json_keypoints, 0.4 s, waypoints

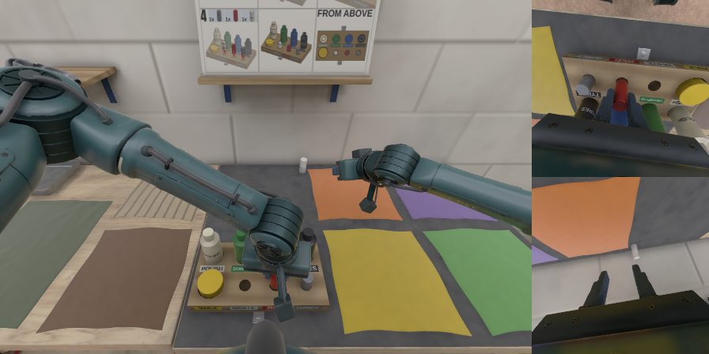R 608 -217 989, 76 10 -64, -14 99 0, 42. L 350 -22 921, 20 -3 -98, 14 99 0, 23. Base. Head 0 39. Camera 115 0 1366, 78 0 -63, 0 -100 0
{"right": {"points": [517.1, -230.1, 1065.9, 612.5, -248.1, 988.9, 603.9, -186.9, 988.8]}, "left": {"points": [325.3, -18.1, 1038.9, 352.5, -0.6, 921.3, 346.6, -43.0, 921.4]}, "base": [0.0, 0.0, 0.000], "head": [-0.001, 0.681]}

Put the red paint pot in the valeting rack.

{"right": {"points": [517.0, -230.3, 1066.1, 612.3, -248.4, 989.1, 603.8, -187.1, 989.0]}, "left": {"points": [325.0, -17.9, 1026.4, 350.7, -11.8, 908.9, 347.9, -31.6, 909.0]}, "base": [0.2, 0.0, 0.000]}
